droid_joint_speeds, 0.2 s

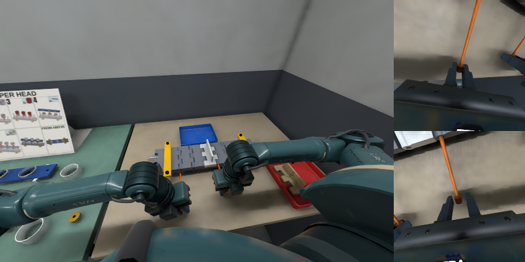R joints 54 61 -76 142 -117 93 -91, 279 -203 34, 5 -1 -100, -18 -98 0, 30. L joints 67 22 -89 124 -112 76 -90, 272 -42 41, -6 -34 -94, -17 -92 34, 14. Torso joints 375. Base. Camera 109 -29 493, 72 -26 -64, -34 -94 0

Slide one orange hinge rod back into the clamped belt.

[0.00, -0.02, 0.00, 0.01, -0.01, 0.01, 0.02, 0.99, 0.00, 0.00, 0.00, 0.00, 0.00, 0.00, 0.00, 1.00, 0.000, 0.000, 0.000, 0.00]
